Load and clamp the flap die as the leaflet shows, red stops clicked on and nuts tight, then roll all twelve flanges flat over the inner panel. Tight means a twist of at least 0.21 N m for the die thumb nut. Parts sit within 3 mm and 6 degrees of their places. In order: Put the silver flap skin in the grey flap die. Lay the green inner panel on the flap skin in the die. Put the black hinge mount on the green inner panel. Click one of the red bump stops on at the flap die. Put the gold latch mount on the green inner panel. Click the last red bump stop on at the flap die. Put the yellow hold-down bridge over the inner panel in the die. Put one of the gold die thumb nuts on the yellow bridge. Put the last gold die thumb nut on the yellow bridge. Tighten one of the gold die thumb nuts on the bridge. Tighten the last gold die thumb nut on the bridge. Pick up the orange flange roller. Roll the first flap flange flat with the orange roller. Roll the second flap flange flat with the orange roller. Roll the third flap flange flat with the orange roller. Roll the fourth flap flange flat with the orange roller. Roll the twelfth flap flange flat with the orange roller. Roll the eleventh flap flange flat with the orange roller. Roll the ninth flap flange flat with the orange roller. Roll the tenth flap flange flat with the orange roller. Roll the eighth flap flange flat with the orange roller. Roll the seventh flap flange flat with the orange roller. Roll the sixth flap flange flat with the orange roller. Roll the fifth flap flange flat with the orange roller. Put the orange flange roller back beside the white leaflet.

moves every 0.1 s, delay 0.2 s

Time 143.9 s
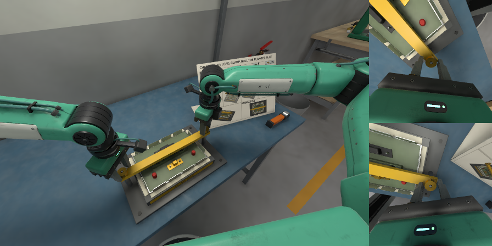C545 R521611352500600500533499594038e612548334 L453611306500600500496500400038e366530286 E490545

R500499499500441500500 L500499499500441500500e503493500
R500500499500440500500 L500500499500440500500
R500499499500441500500 L500499499500441500500e503493500
R501499499500440500500 L500499499500440500500
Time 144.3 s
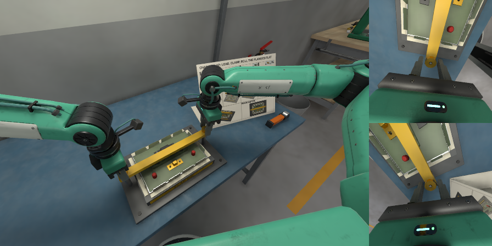C545 R521611352500600500449500586038e612549334 L453611306500600500574500432038e367527286 E490545

R500499499500441500500e499501500 L500499498500441500500e503492499
R500499499500441500500 L500499498500441500500
R500499499500440500500 L500499499500441500500e503492499
R500499499500441500500 L500499499500441500500
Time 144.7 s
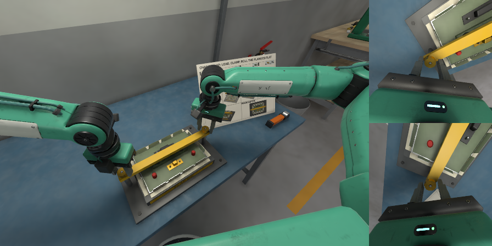C545 R521611352500600500401500516038e612550334 L453611305500600500599500513038e369523285 E490545

R500499499500441500500e499502501 L500499499500441500500e504492499
R500499499500449500500 L500500499500449500500
R500499499500461500462 L500500499500461500462
R500499499500477500500 L500500499500477500500
